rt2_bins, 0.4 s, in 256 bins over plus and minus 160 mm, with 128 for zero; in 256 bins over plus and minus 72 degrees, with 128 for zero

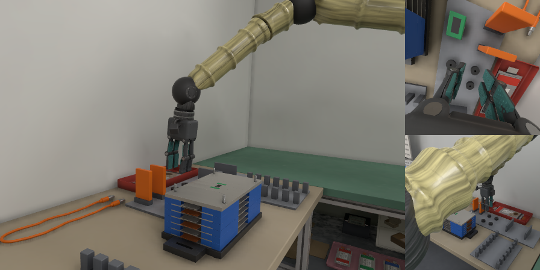R 893 -184 925, 9 -4 -99, 95 -29 10, 40. Base. Camera 596 612 1130, 27 -96 -13, -96 -27 3

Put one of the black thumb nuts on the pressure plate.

0 141 118 104 130 135 128 164 128 128 128
